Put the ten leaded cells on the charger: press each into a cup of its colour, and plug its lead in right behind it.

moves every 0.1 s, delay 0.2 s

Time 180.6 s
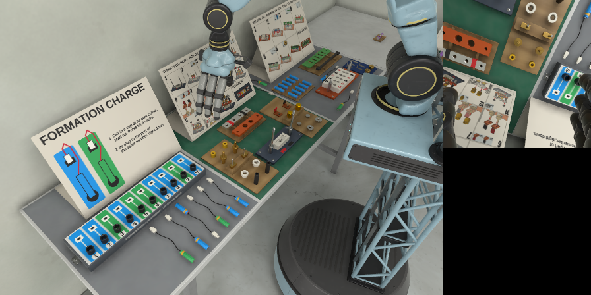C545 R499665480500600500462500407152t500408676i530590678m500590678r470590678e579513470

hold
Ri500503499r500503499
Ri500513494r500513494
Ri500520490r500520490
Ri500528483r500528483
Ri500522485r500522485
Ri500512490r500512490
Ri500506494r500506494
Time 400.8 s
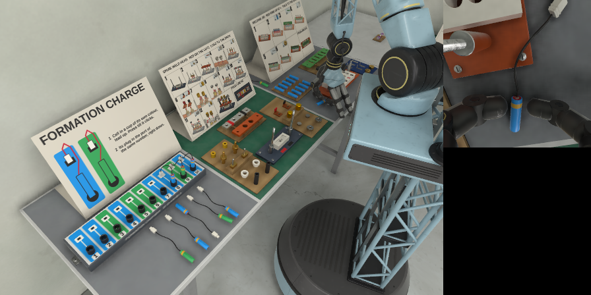C545 R616727555500600500558500419022t500476658i530623659m500522660r470625657e602543545

Re499500499
Re500500500
Re500500500
Re500500500
Re500500500
Rt500502500i500502498m500498500
Rt500505500m500495500
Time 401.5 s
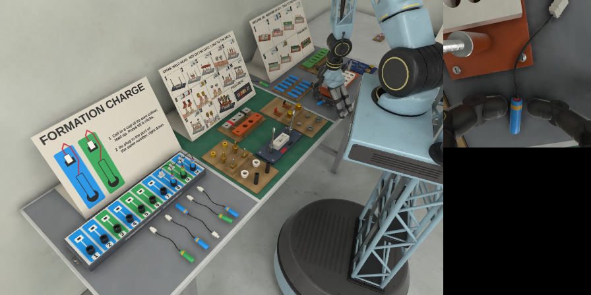C545 R616727555500600500559500419022t500476658i530623659m500522660r470625657e601544545

hold
Rt500504500m500495500
Rt500503500m500495500
Rt500503500m500495500
Rt500504500m500495500
Rt500504500m500495500
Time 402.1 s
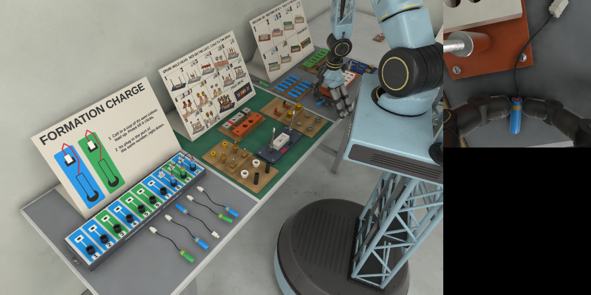C545 R616727555500600500559500419009t500482658i530622659m500514660r470625657e601544545

Rt500500499m500498499r500499501
Rt500501498i500499501m500495497r500494505
Ri500495504r500493506
Rt500504498i500493506m500494497r500492506
Ri500493506m500495498r500492506
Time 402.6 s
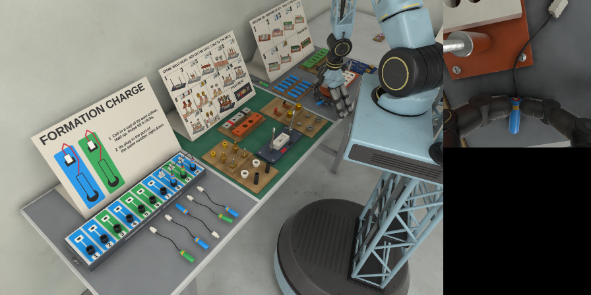C545 R616727555500600500559500419007t500482658i530620661m500512660r470620661e601544545

Ri500493505r500492506
Ri500496503r500492505
Ri500498501r500492505
R500499501r500492505
R500495501r500492505
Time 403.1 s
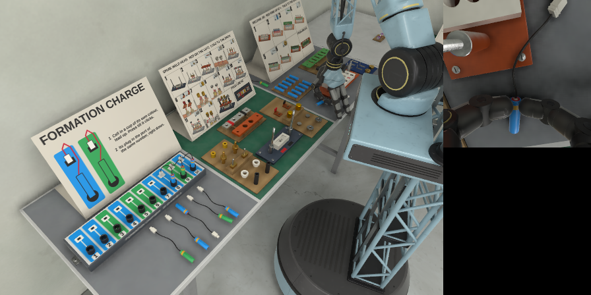C545 R616727555501600499559499419005t500483658i530610669m500512660r470612667e602543545

R500492501
R499490501501500501500r500492505e502491492
R500490501e499491491
R499490501e498491491
R500492501
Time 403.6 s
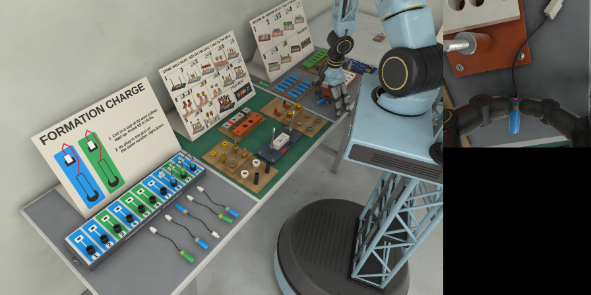C545 R616723555500600500559500419005t500483658i530606672m500512660r470602673e604540542

R500496500
hold
hold
hold
hold
